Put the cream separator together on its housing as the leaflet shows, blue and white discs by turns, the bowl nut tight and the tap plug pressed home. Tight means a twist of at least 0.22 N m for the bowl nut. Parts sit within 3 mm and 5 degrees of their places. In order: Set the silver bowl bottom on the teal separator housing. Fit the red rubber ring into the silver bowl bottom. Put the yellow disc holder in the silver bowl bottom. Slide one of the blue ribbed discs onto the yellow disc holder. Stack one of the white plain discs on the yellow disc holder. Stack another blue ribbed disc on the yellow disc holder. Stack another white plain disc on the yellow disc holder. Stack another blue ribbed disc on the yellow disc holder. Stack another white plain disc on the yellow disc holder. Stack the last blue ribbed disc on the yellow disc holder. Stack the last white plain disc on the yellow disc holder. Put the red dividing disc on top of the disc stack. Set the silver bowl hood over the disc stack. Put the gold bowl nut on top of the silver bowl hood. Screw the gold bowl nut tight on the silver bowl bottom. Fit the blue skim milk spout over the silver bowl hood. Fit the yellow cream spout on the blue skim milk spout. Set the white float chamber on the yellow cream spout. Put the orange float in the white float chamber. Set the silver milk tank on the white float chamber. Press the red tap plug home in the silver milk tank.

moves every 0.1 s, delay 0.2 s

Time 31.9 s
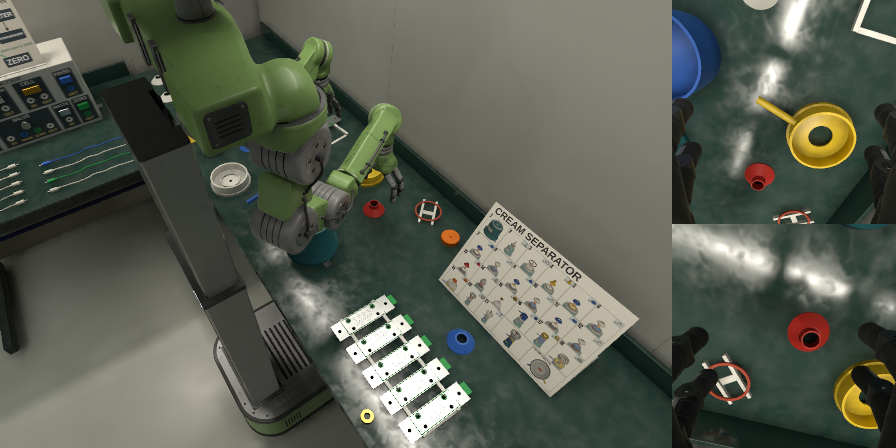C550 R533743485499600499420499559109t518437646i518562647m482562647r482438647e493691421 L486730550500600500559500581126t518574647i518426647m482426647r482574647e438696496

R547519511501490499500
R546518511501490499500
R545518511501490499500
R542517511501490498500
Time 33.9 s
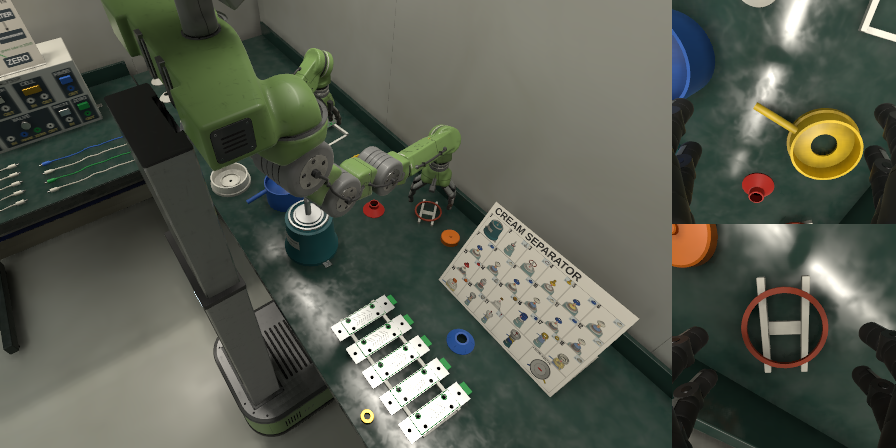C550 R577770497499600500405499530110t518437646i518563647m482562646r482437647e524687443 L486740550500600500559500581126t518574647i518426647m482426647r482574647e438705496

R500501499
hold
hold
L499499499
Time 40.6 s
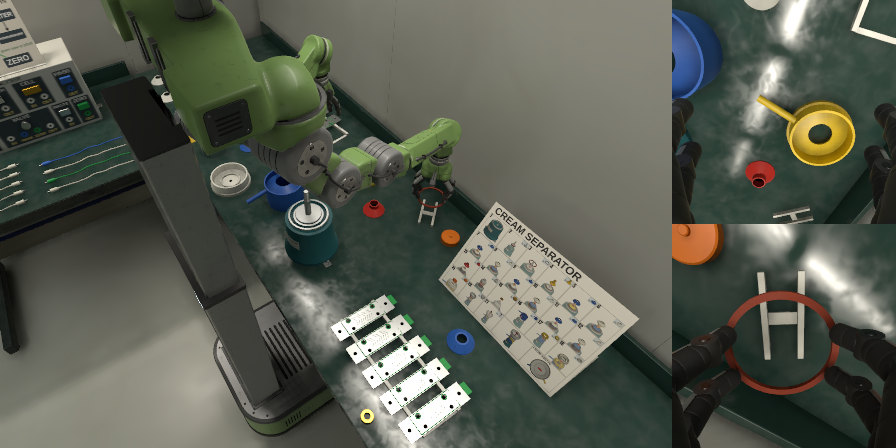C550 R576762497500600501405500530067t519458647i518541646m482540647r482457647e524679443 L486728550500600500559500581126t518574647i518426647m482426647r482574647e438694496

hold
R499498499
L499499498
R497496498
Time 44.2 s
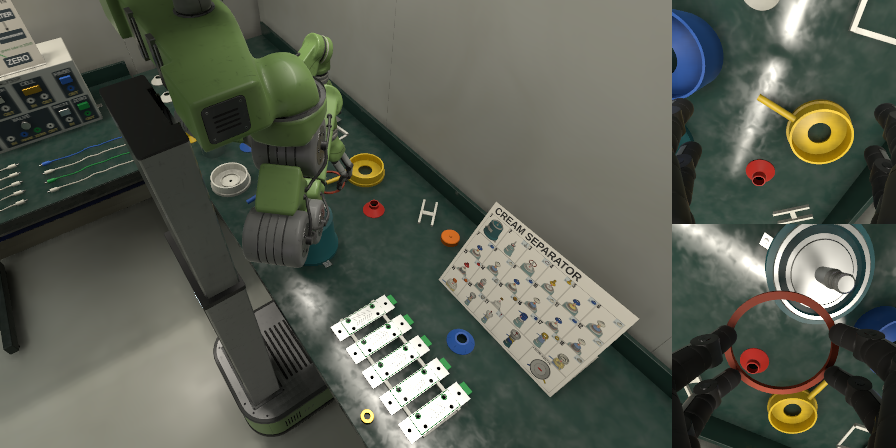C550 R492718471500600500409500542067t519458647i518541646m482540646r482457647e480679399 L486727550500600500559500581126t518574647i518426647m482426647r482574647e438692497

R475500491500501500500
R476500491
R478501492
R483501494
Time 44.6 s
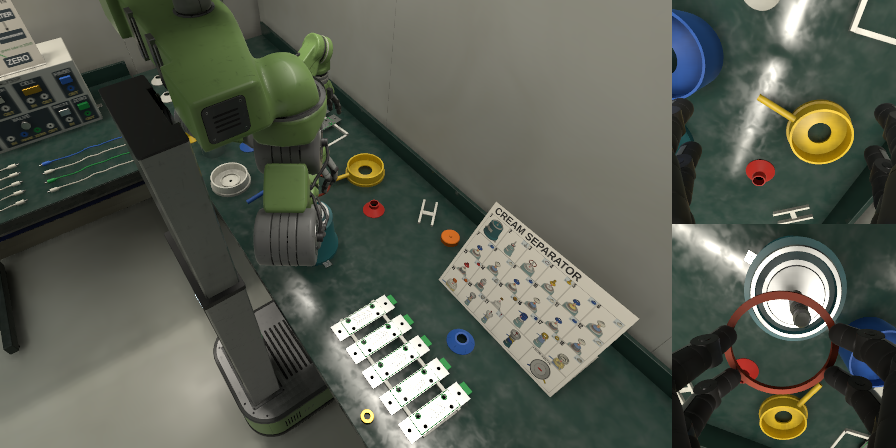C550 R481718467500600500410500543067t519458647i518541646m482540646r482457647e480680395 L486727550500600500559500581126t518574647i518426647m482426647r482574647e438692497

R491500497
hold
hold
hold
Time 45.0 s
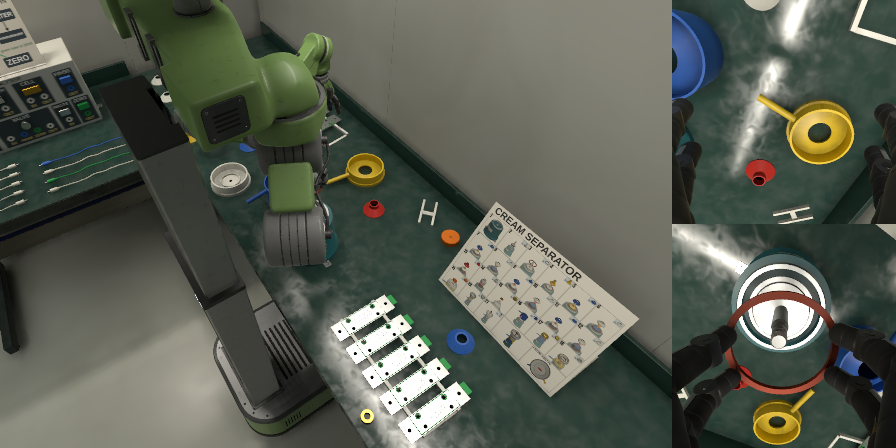C550 R476718466500600500410500543067t519458647i518541646m482540646r482457647e480681393 L486727550500600500559500581126t518574647i518426647m482426647r482574647e438692497

R500506499
R501514499
R502519499
R501520499
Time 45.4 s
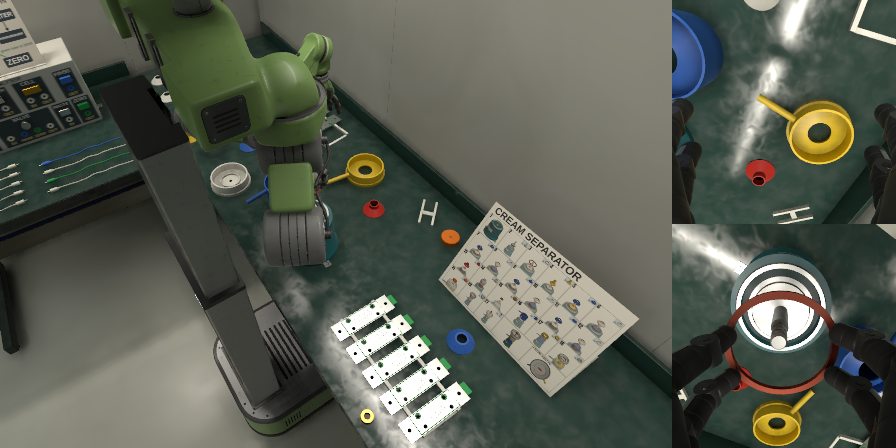C550 R476719466500600500410500544067t519458647i518541646m482540646r482457647e480682393 L486727550500600500559500581126t518574647i518426647m482426647r482574647e438692497

R500522499
R499522498
R499523498
R499523498
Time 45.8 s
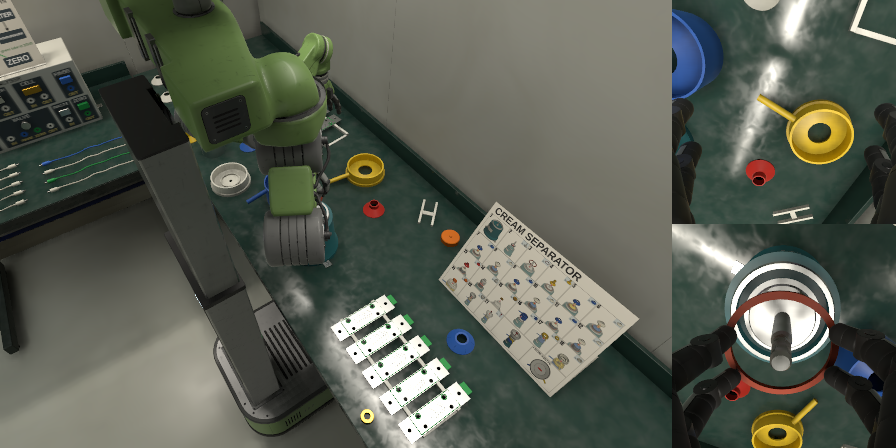C550 R477728466500600500410500543067t519458647i518541646m482540646r482457647e480688393 L486727550500600500559500581126t518574647i518426647m482426647r482574647e438692497

R500523499
R499522499500501500500
R499519499
R500515499
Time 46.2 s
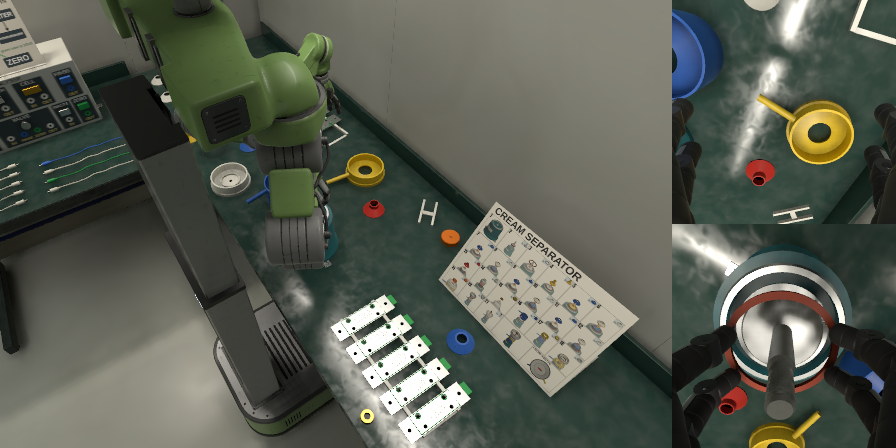C550 R477738466500600500410500544067t519458647i518541646m482540646r482457647e480693391 L486727550500600500559500581126t518574647i518426647m482426647r482574647e438692497

R500508499
hold
hold
R499500498
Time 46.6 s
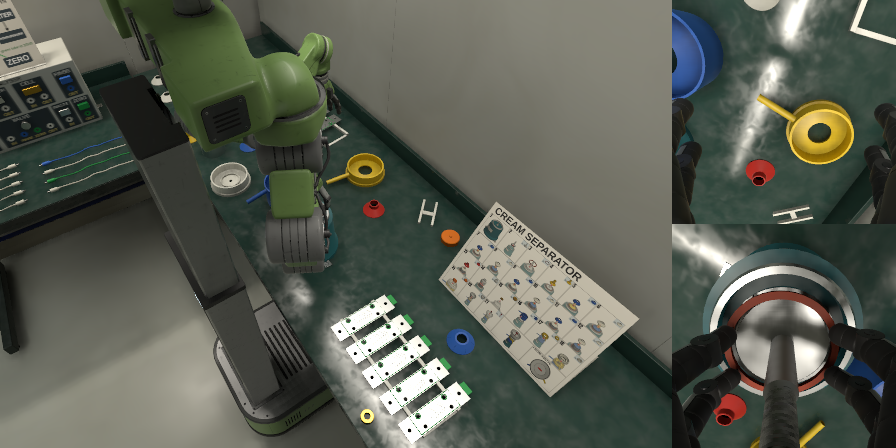C550 R477743466500600500410500544067t519458647i518541646m482540646r482457647e480696391 L486727550500600500559500581126t518574647i518426647m482426647r482574647e438692497

R499501499
R498502499
R499502499
R499502499
R500502499
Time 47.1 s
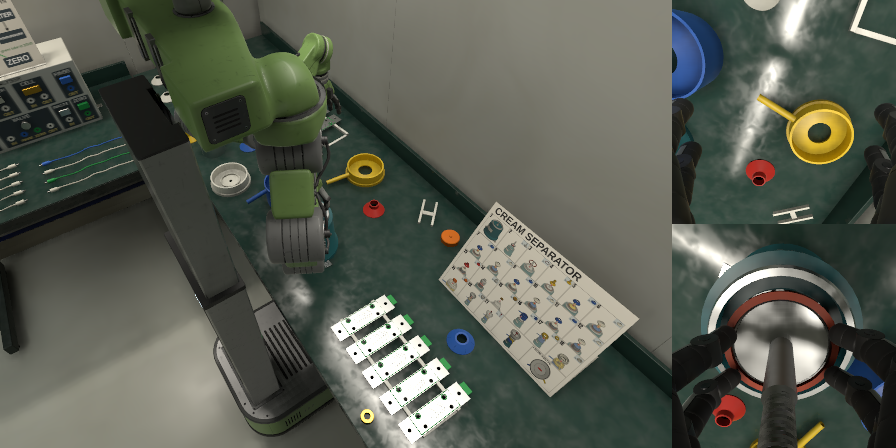C550 R476744465500600500410500544067t519458647i518541646m482540646r482457647e480696390 L486727550500600500559500581126t518574647i518426647m482426647r482574647e438692497

R499503499
R500503499
hold
R500501499
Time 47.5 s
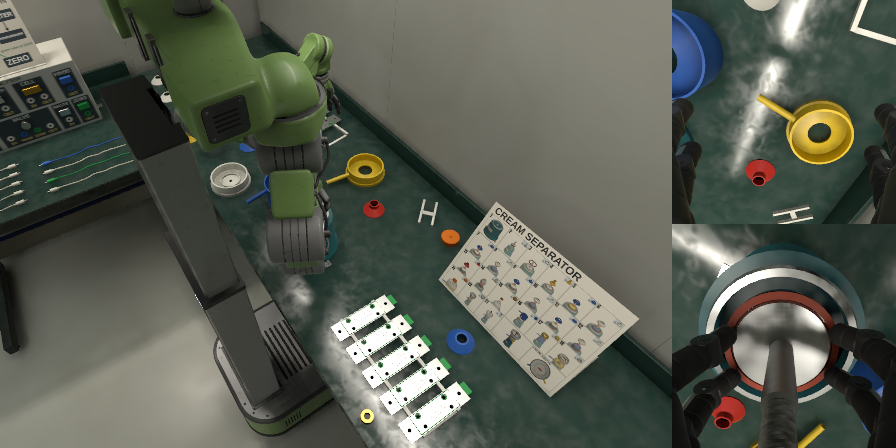C550 R476745465500600500410500544067t519458647i518541646m482540646r482457647e480697390 L486727550500600500559500581126t518574647i518426647m482426647r482574647e438692497

hold
R499501499
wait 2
Rt500507499i500486498m500485498r500516498
Rt500502500i500494500m500494500r500508500
Rt500496500i500504500m500504500r500499500
Rt500495500i500507500m500508500r500496500
Rt499494500i500508500m500509500
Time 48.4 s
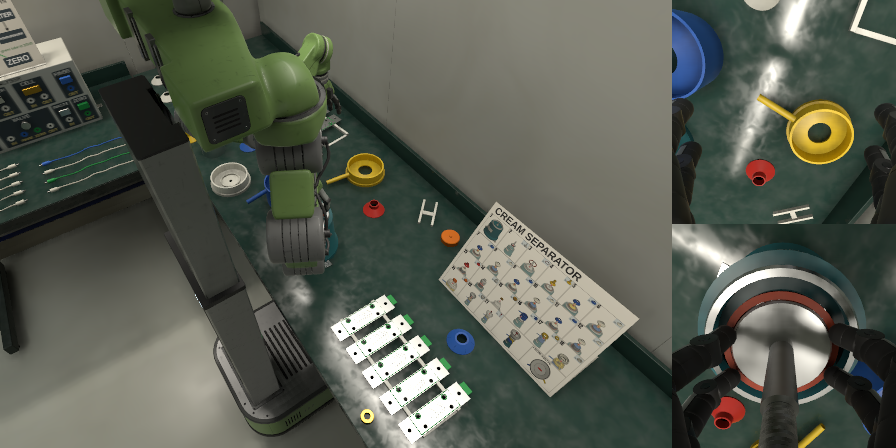C550 R476746465500600500410500544067t519458647i518540646m482540646r482456647e480697390 L486727550500600500559500581126t518574647i518426647m482426647r482574647e438692497

Ri500508500r500495500
Rt500497500i500503500m500502500r500496500
Ri500501500r500498500
Rm500502500r500501500
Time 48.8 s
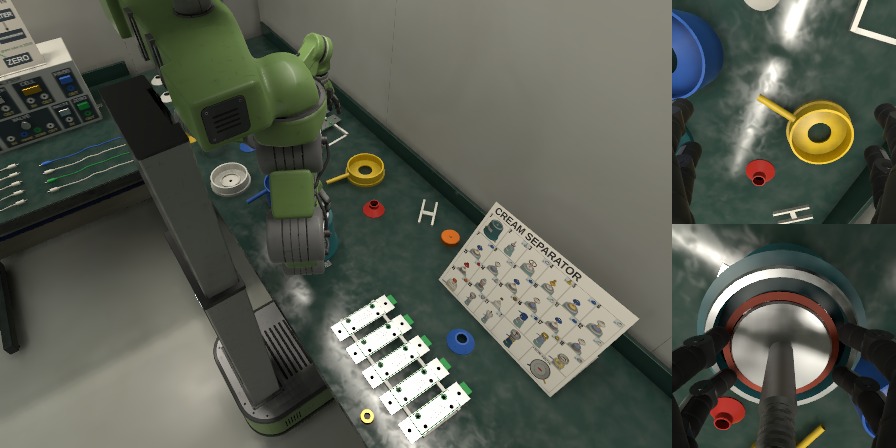C550 R476746465500600500410500544079t518453647i518548647m482546647r482452647e480697390 L486727550500600500559500581126t518574647i518426647m482426647r482574647e438692497

Rt500499500r500501500
Rt500501500i500500501
Ri500500501
Ri500499500m500503500
R499496500i500500499
R500488500t500501500
R500479499i500501500m500501500
R500473499m500499500
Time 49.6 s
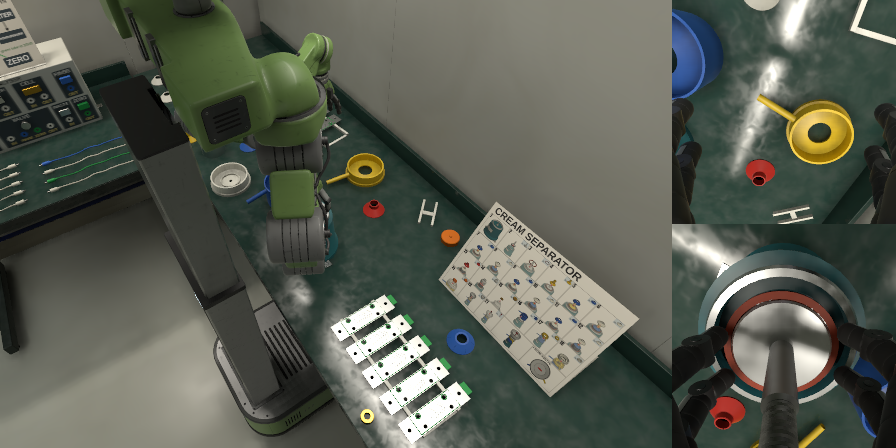C550 R476745466500600500410500544079t519452647i518547647m482548647r482452647e480697390 L486727550500600500559500581126t518574647i518426647m482426647r482574647e438692497

R499471499
R499471500
R499472500
R499472500
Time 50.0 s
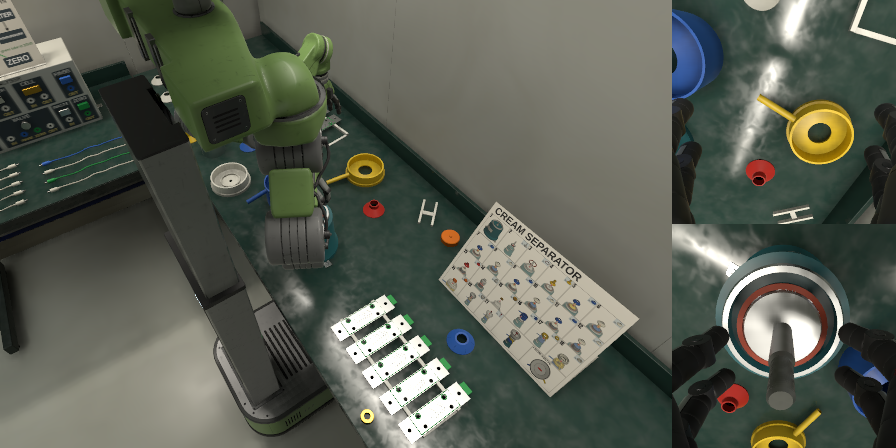C550 R477734465500600500410500544079t519453647i518548647m482548647r482452647e480693391 L486727550500600500559500581126t518574647i518426647m482426647r482574647e438692497

R504474501
R512477503500502500500
R524485507500504500500
R536495511500506500500
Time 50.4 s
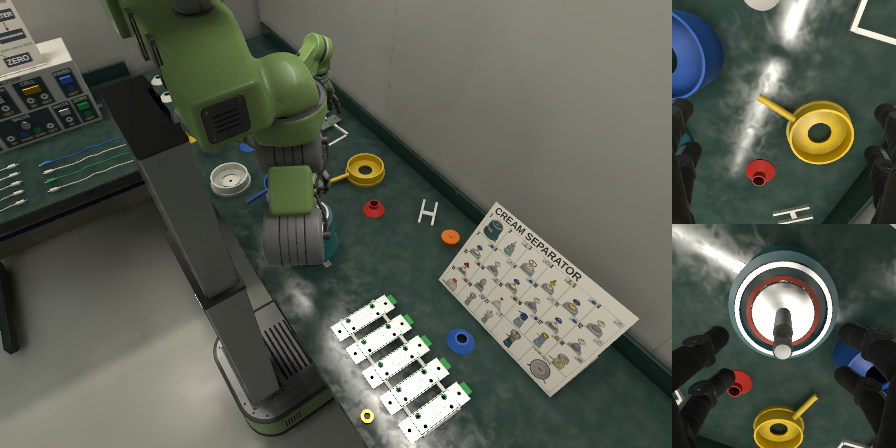C550 R478723466500600500410500544079t519453647i518548647m482548647r482452647e480686393 L486727550500600500559500581126t518574647i518426647m482426647r482574647e438692497

R545503514500507500500
R548506516500508499500e504498521
R548507514500508499500
R549507510501508499500
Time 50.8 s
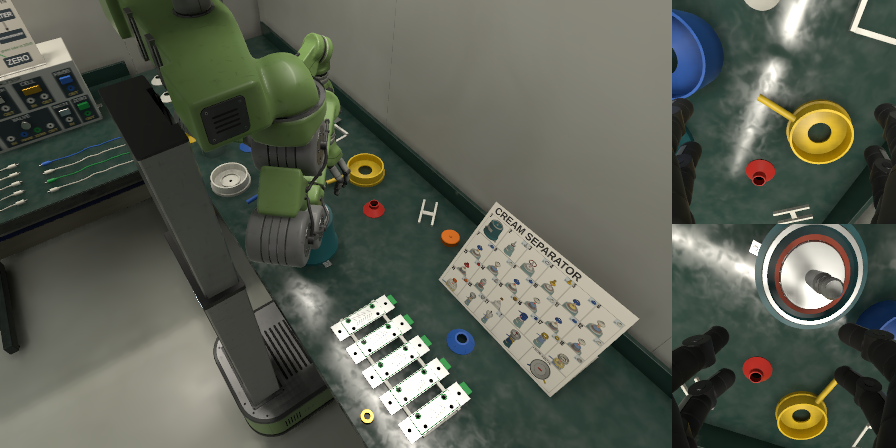C550 R493721471499600500415499552079t519453647i518548647m482548647r482452647e480684399 L486727550500600500559500581126t518574647i518426647m482426647r482574647e438692497

R550508503501509499500
R551508496501509499500
R550508488501510499500
R548509481500512499500e509502502
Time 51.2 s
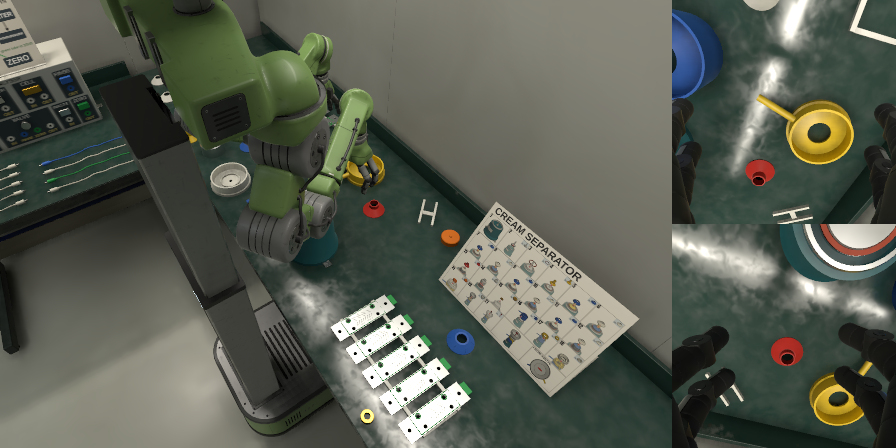C550 R514724475499600500422499562079t519453647i518548647m482548647r482452647e483684407 L486727550500600500559500581126t518574647i518426647m482426647r482574647e438692496

R546510475500513499500
R543510472500513499500
R541509469500513498500
R540508465500512498500
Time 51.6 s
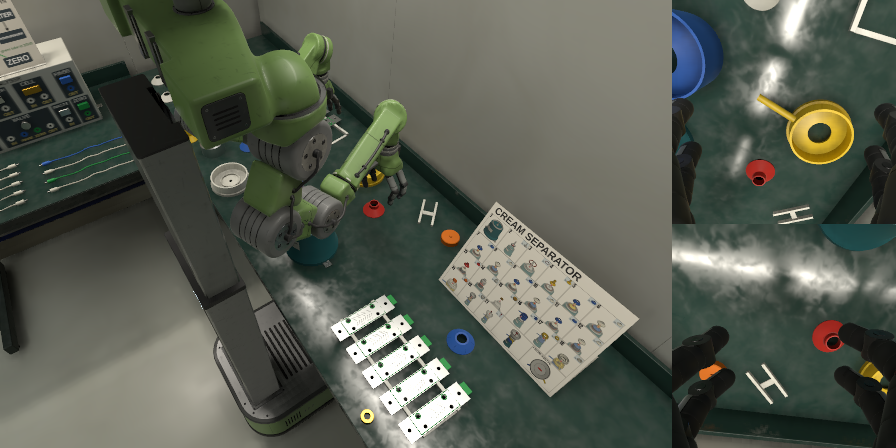C550 R534728467498600500433499574079t519453647i518548647m482548647r482452647e487685409 L486727550500600500559500581126t518574647i518426647m482426647r482574647e438692496

R538507462500511499500
R536506461500511499500
R534506460499512499500
R532506458499512499500
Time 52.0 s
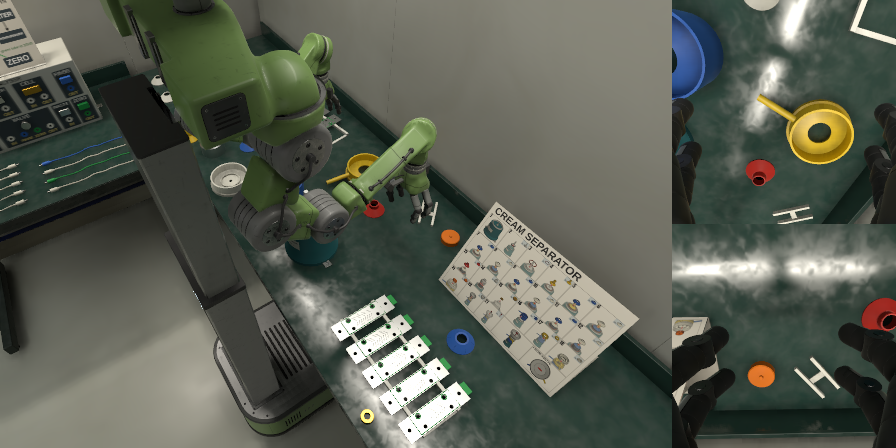C550 R550732453499600501446499584079t519453647i518548647m482548647r482452647e491687408 L486727550500600500559500581126t518574647i518426647m482426647r482574647e438692496

R529505456499512499500
R525504455499512499500
R522505454499511499500e506498493
R520506453500510499500
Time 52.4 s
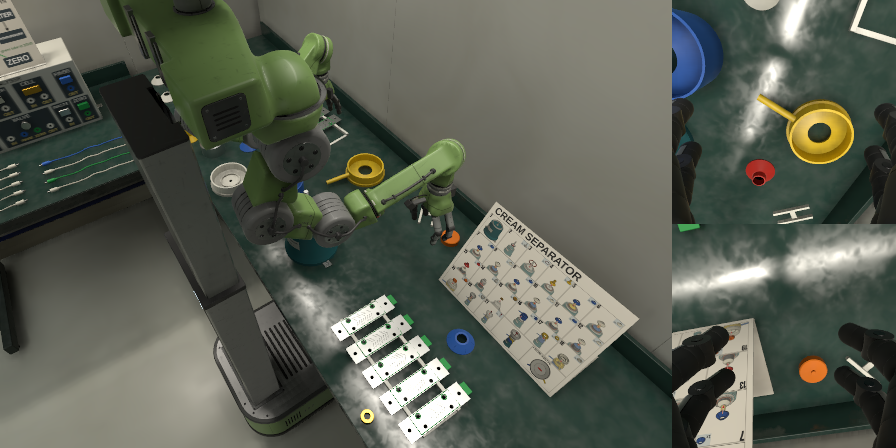C550 R564734436499600501462499592079t519453647i518548647m482548647r482452647e494687406 L486727550500600500559500581126t518574647i518426647m482426647r482574647e438692496

R518504452500509499500
R515503451499509500500
R512502450499509500500
R511501448499509499500
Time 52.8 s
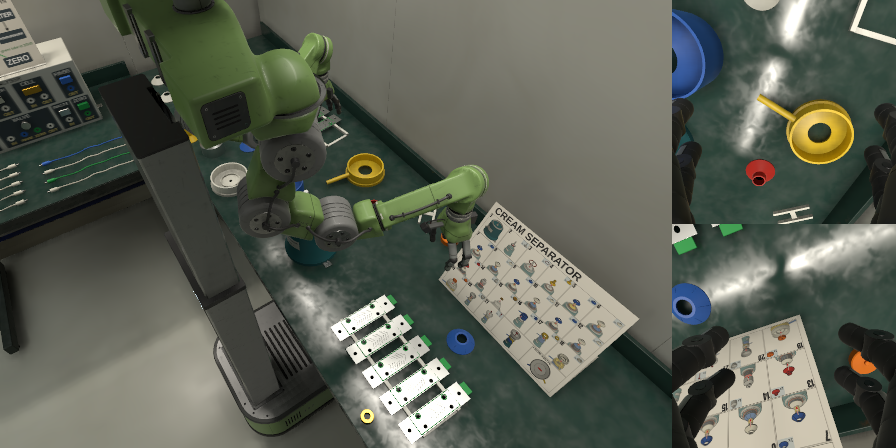C550 R572736417500600501475499597079t519453647i518548647m482548647r482452647e497687403 L486727550500600500559500581126t518574647i518426647m482426647r482574647e438692496

R508500447499508499500
R506499447499508500500
R504499448499509500500
R503499449499509500500
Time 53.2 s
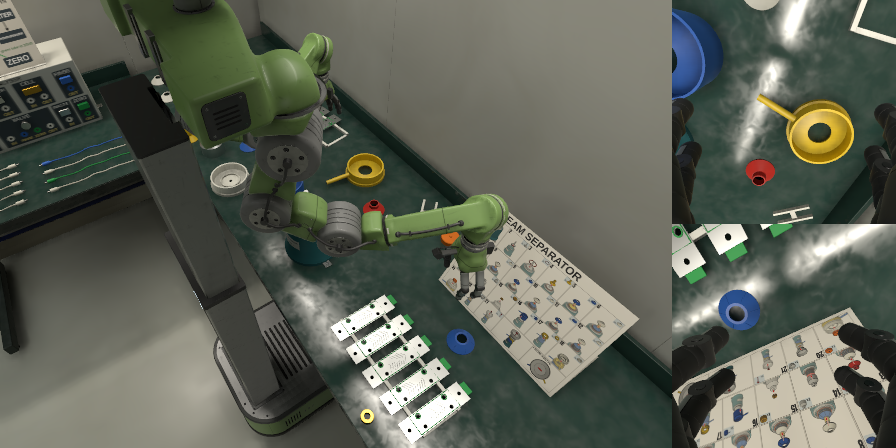C550 R577737395500600501487499599079t519453647i518548647m482548647r482452647e500687399 L486727550500600500559500581126t518574647i518426647m482426647r482574647e438692496

R501499449499509500500
R499500449499509500500
R496500449499509499500
R491500450499510499500
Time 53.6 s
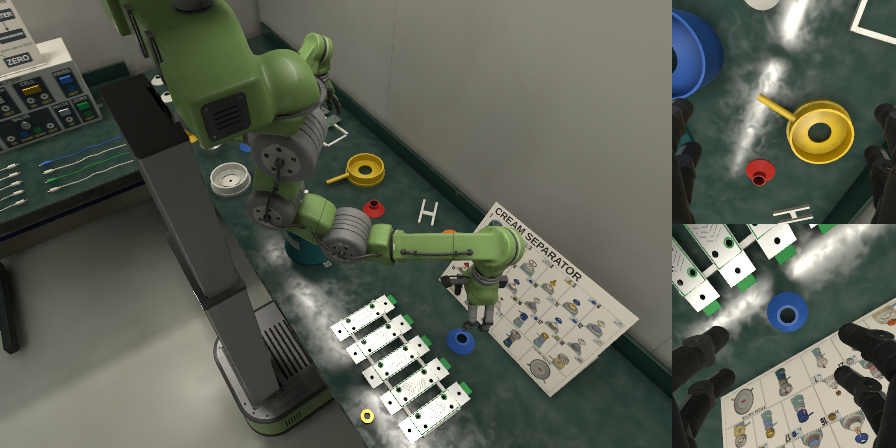C550 R578737374499600501500499600079t519453647i518548647m482548647r482452647e504686393 L486727550500600500559500581126t518574647i518426647m482426647r482574647e438692496

R487500451499510500500
R483500451499509500500
R479500452499508500500
R476499453499508500500
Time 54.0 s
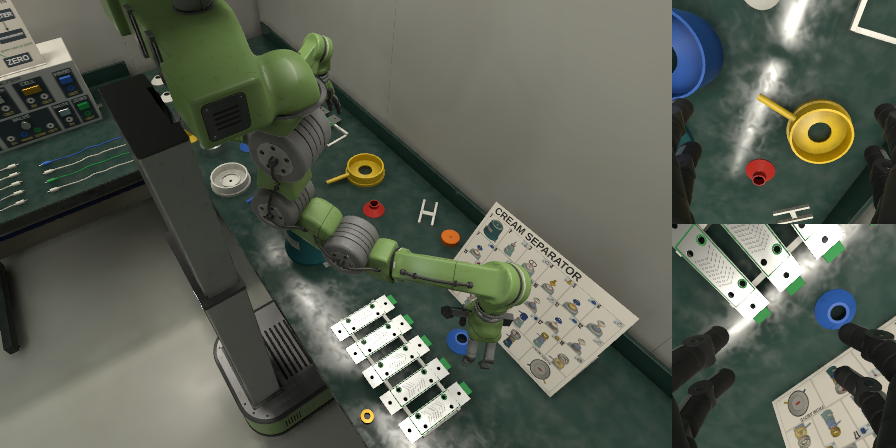C550 R575737353500600501514499599079t519453647i518548647m482548647r482452647e506686387 L486727550500600500559500581126t518574647i518426647m482426647r482574647e438692496

R472498456499509500500
R469498458500509500500e492495488
R467498459500509500500
R466498460499509500500
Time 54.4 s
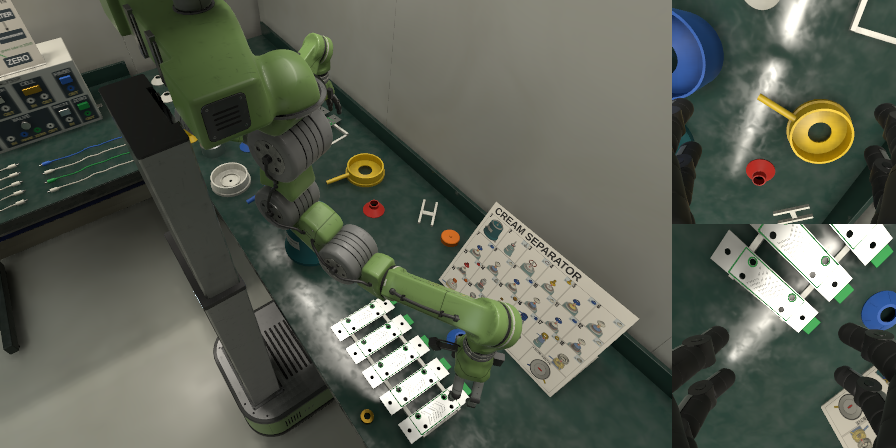C550 R565737333500600501526499597079t519453647i518548647m482548647r482452647e505685381 L486727550500600500559500581126t518574647i518426647m482426647r482574647e438692496

R467499462499508501500
R471498465499508501500
R476499471499507500500
R482499478499505500500
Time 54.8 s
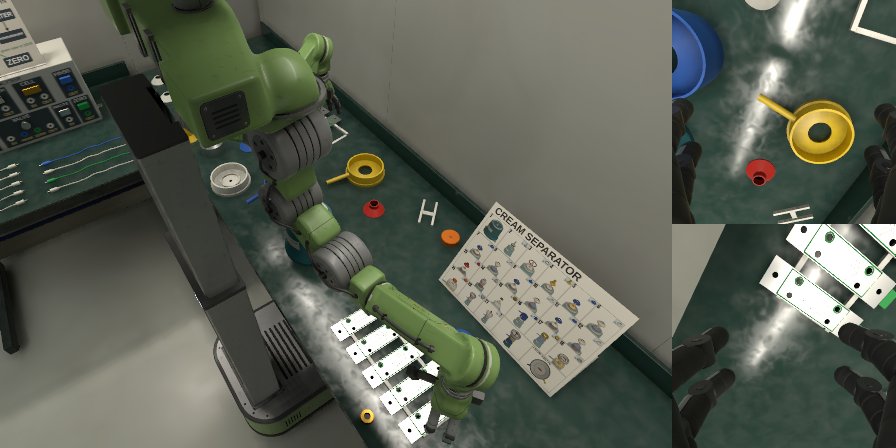C550 R552737317500600501538499593079t519453647i518548647m482548647r482452647e502684375 L486727550500600500559500581126t518574647i518426647m482426647r482574647e438692496

R488499487
R494499495
hold
hold
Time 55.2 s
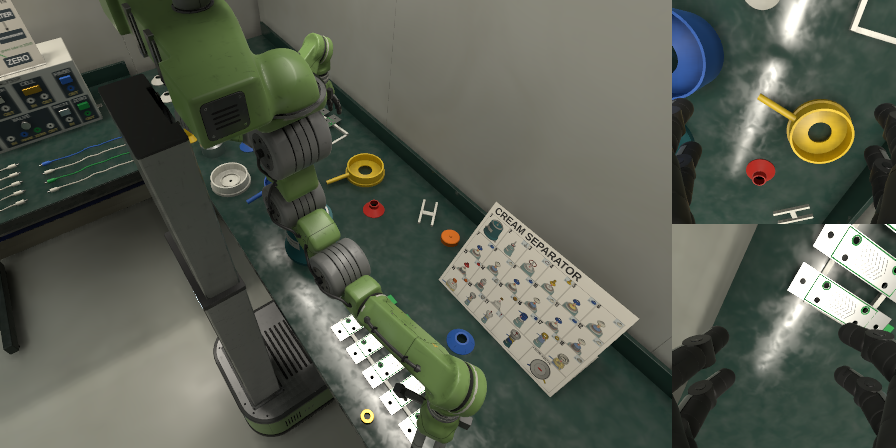C550 R546737309500600501543499590079t519453647i518548647m482548647r482452647e501683371 L486727550500600500559500581126t518574647i518426647m482426647r482574647e438692496

hold
hold
hold
R498499501
hold
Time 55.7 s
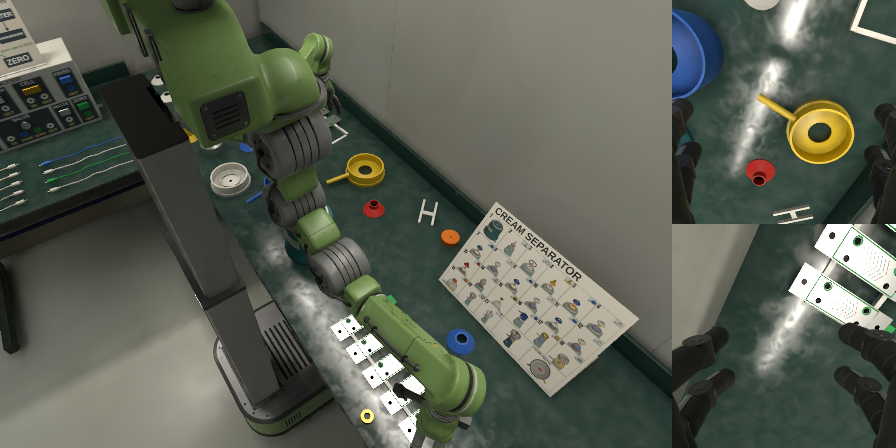C550 R545737309500600500543500590079t519453647i518548647m482548647r482452647e500683371 L486727550500600500559500581126t518574647i518426647m482426647r482574647e438692496

hold
hold
R499496500 L499497500 B499502500
B498509500
B496519500
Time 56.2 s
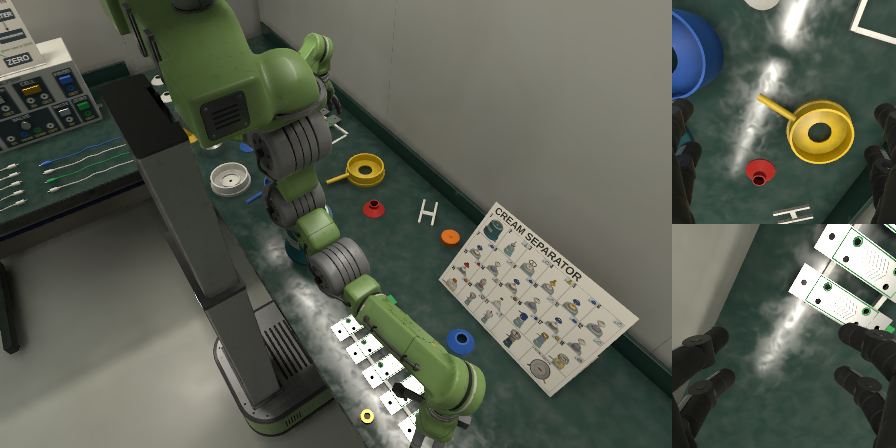C550 R545736309500600500543500590079t519453647i518548647m482548647r482452647e500683371 L486727550500600500559500581126t518574647i518426647m482426647r482574647e438692496

B494529500
B492538501
L495501504 B490546501
R497498503 B488553501
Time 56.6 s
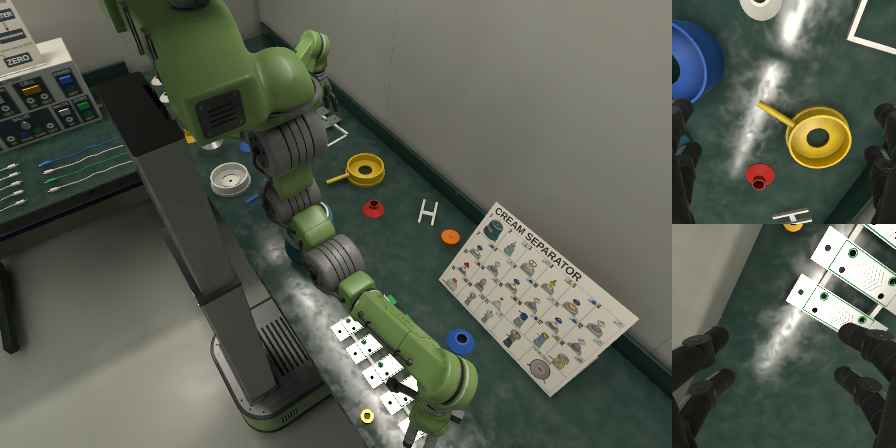C550 R541737313499600500543500590079t519453647i518548647m482548647r482452647e495683376 L482726554500600501559500581126t518574647i518426647m482426647r482574647e433692501

B487559500
B486564501
B486567501
B485568501
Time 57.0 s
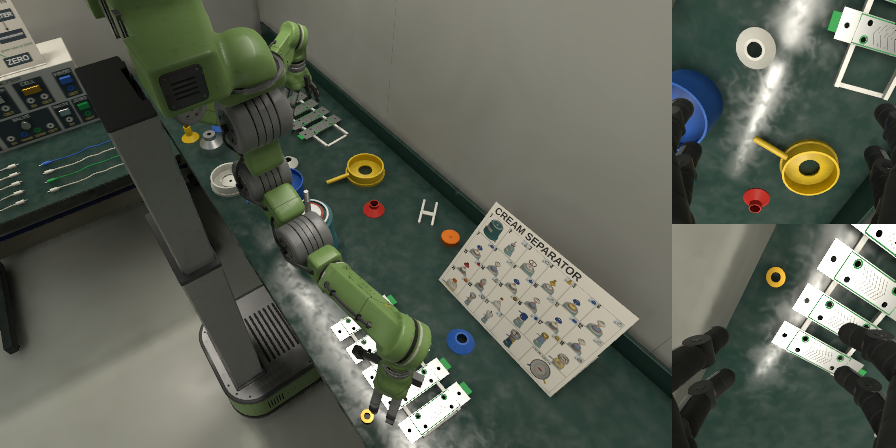C550 R525736329500600500543500590079t519453647i518548647m482548647r482452647e479683391 L465726570500600500559500581126t518574647i518426647m482426647r482574647e417692516

B485568500
B485567501
B486564501
B487560501
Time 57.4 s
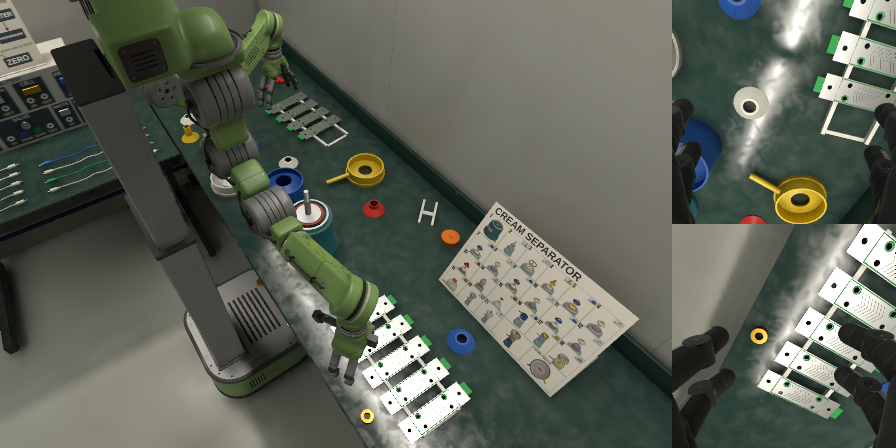C550 R504736349500600500543500590079t519453647i518548647m482548647r482452647e459683411 L444726590500600500558500581126t518574647i518426647m482426647r482574647e396692536

B488554500
B490547500
B492538501
B494530501
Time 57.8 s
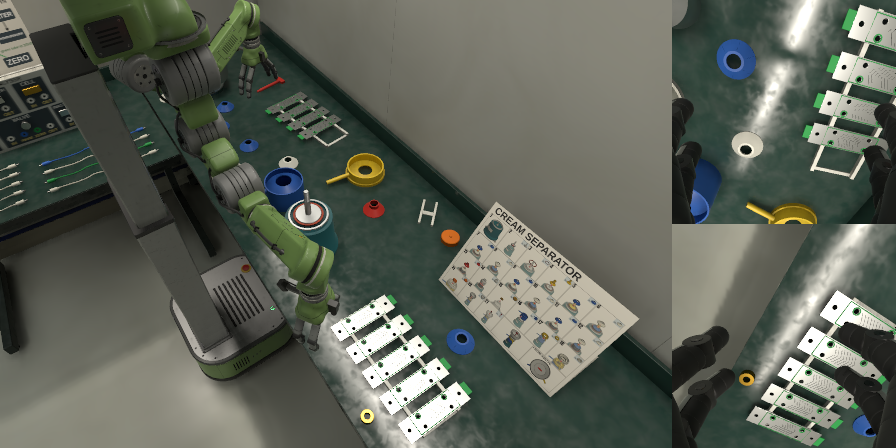C550 R485735368500600500542500591079t519453647i518548647m482548647r482452647e440683429 L424726608501600500558500581126t518574647i518426647m482426647r482574647e378692554

B495520500
B498510500
hold
hold
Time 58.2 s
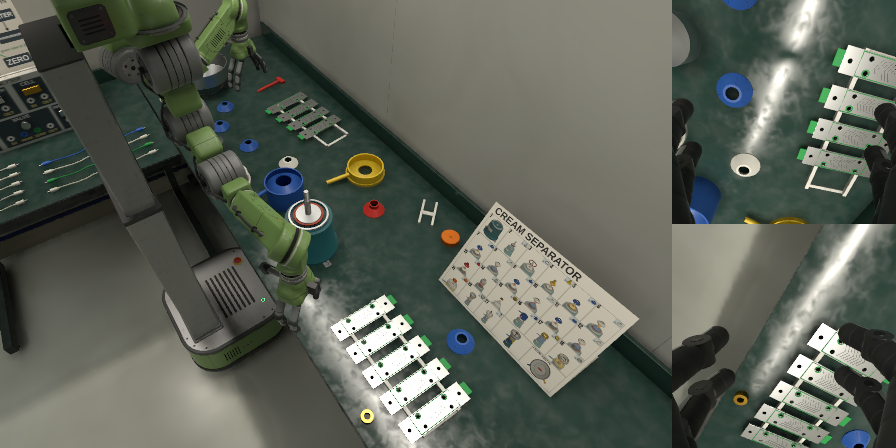C550 R476735377500600500542500591079t519453647i518548647m482548647r482452647e431683438 L414726618501600500558500581126t518574647i518426647m482426647r482574647e368692563

hold
hold
hold
hold
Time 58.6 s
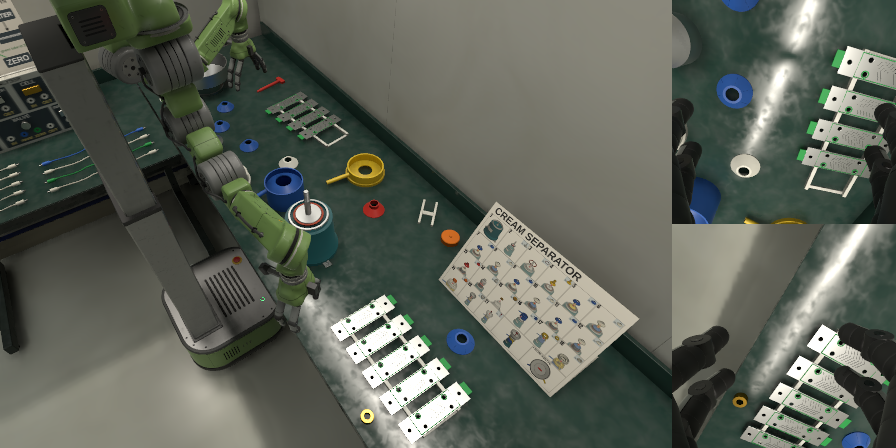C550 R476736377500600500542500591079t519453647i518548647m482548647r482452647e430683439 L415726617500600500558500581126t518574647i518426647m482426647r482574647e367692564

hold
hold
hold
L492503500500497500500t500496500i500504500m500504500r500496500
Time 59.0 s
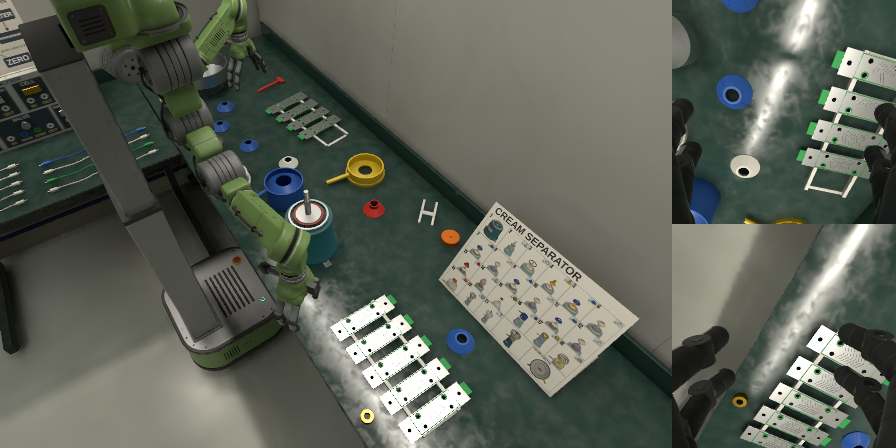C550 R476736377500600500542500591079t519453647i518548647m482548647r482452647e430683439 L414726618500600500558500581126t518574647i518426647m482426647r482574647e367692564

L483508501500494500500t500490500i500510500m500510500r500490500e491503493
L472516502500490500500t500488500i500512500m500512500r500488500
L464521503500486500500t500490500i500511500m500511500r500489500e482507484
L459525503500484500500t500493500i500511500m500511500r500489500
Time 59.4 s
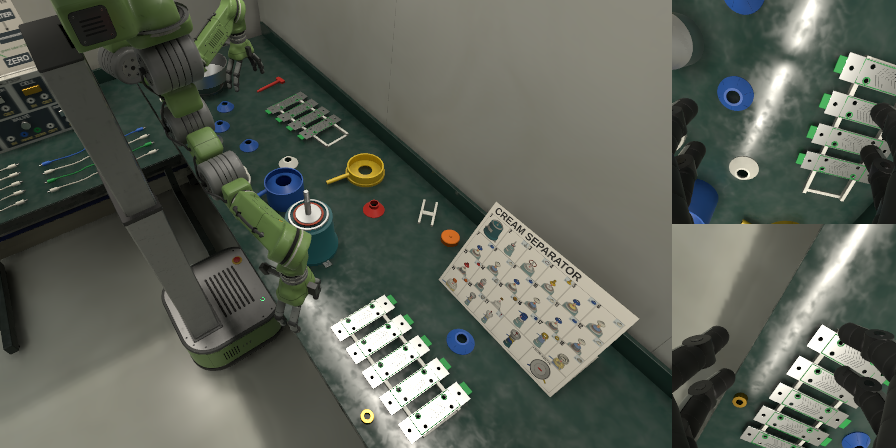C550 R476736377500600500542500591079t519453647i518548647m482548647r482452647e430683439 L412728617500600500555500584122t518569647i518431647m482431647r482569647e365692562

L459525504500484500500t500495500i500511500m500511500r500489500
L459525504500484500500t500495500i500511500m500511500r500489500
L459524503500483501500t500494500i500511500m500511500r500489500
L459524499500483501500t500493500i500511500m500511500r500489500
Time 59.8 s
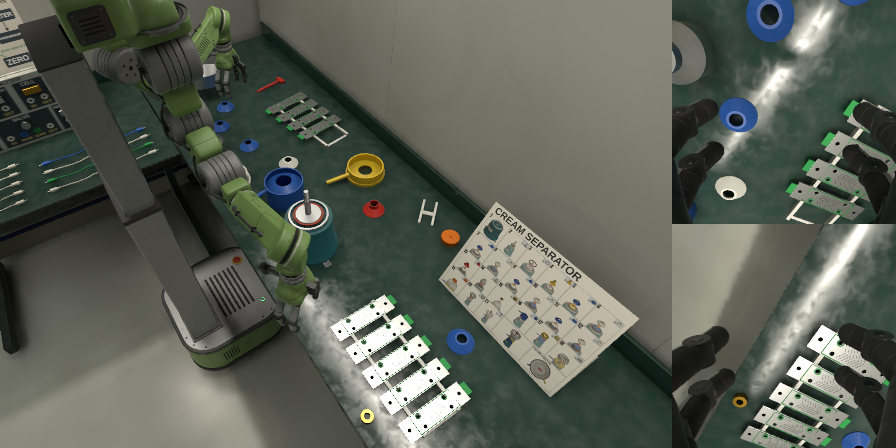C550 R476736377500600500542500591079t519453647i518548647m482548647r482452647e430683439 L396737619501600500536500593096t518557647i518446647m482446647r482554647e358697556

L461522496501484501500t500492500i500511500m500511500r500489500
L464520494501486501500t500491500i500511500m500511500r500489500
L467517493500486501500t500491500i500505500m500505500r500495500
L468515491500487500500t500491500i500505500m500505500r500495500
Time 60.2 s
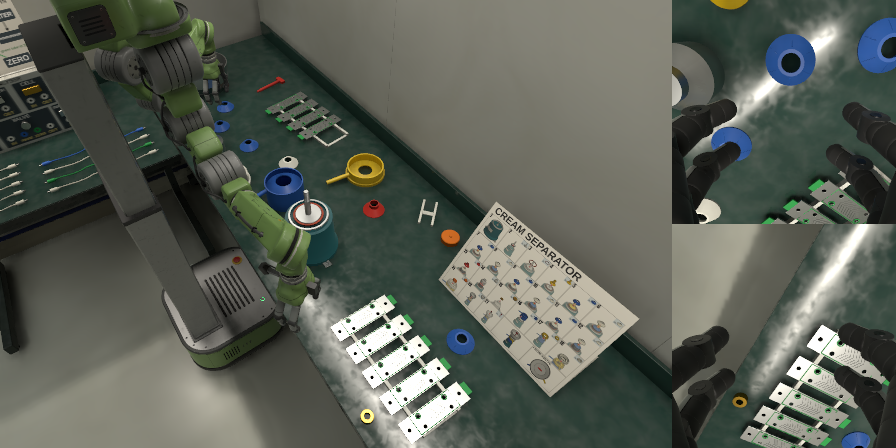C550 R476736377500600500542500591079t519453647i518548647m482548647r482452647e430683439 L380747618500600500513500599074t518549647i518459647m482459647r482541647e354701548

L469514490500487500500t500490500
L469514487500486501500t500494499i500512498m500512498r500488498
L469513486500486501500t500498500i500501500m500501500r500499500
L470512485500487501500t500498500i500498500
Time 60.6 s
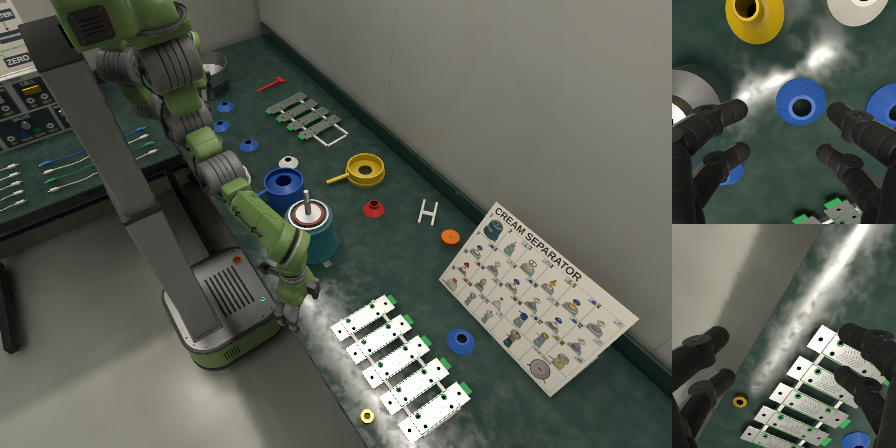C550 R476736377500600500542500591079t519453647i518548647m482548647r482452647e430683439 L367754615501600500493500600055t518537647i518466647m482466647r482534647e352702540

L472512485500487500500t500499500
L476510488500489500500r500502500
L482507492500492501500
L490504496
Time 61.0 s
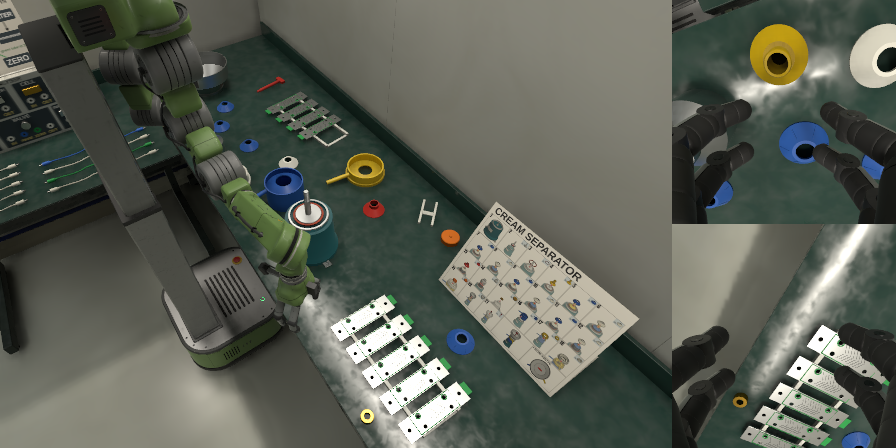C550 R476736377500600500542500591079t519453647i518548647m482548647r482452647e430683439 L355759608500600500474500597050t518533647i518468647m482468647r482532647e354702532

hold
hold
hold
hold
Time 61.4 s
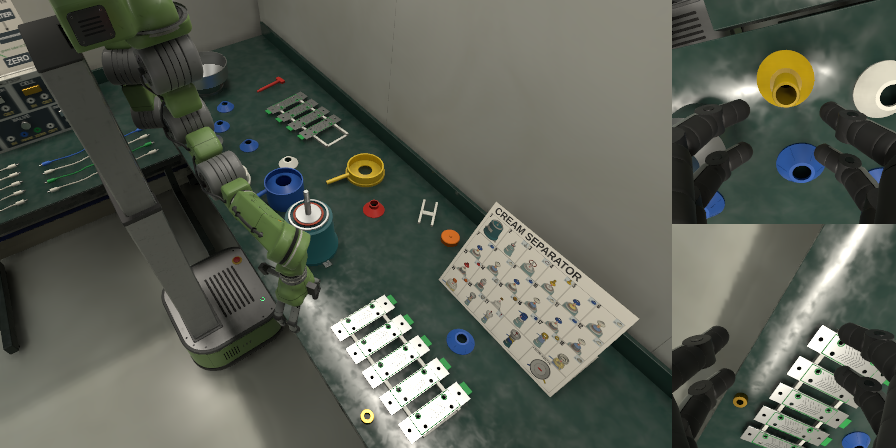C550 R476736377500600500542500591079t519453647i518548647m482548647r482452647e430683439 L350761606500600500467500594050t518533647i518467647m482467647r482533647e355702529

hold
L500502502
L500503502
L499502502
hold
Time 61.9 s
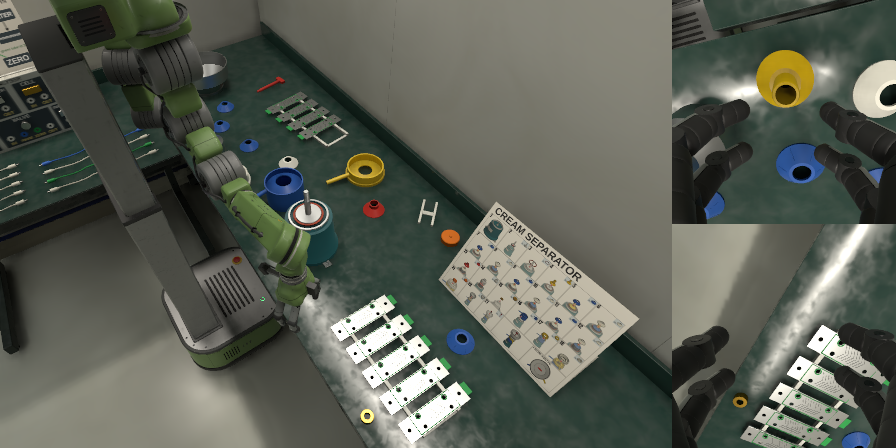C550 R476736377500600500542500591079t519453647i518548647m482548647r482452647e430683439 L350761606499600500467499594050t518533647i518467647m482467647r482533647e355702530

hold
hold
Re500504500 L499509500e500508500
L499516501
